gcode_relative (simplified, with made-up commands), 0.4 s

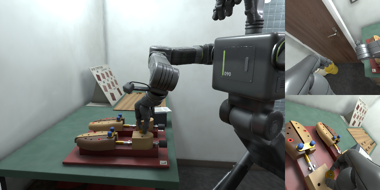R 496 -4 101, 0 -1 -100, 5 -100 1, 9, tips 16 31 124, 15 64 125, 7 45 63, -10 43 56, -22 42 50. L 359 225 445, 0 0 -100, -100 -10 0, 96, tips 15 12 123, 21 -106 124, 4 -106 125, -13 -107 122, -28 -104 102. Base. Camera 736 569 361, -38 -90 -22, -92 39 0

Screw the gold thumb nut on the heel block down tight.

T1 G91 G1 X0.1 Y0.3 Z1.0 A0.4 B0.2 C-8.7 S0.0
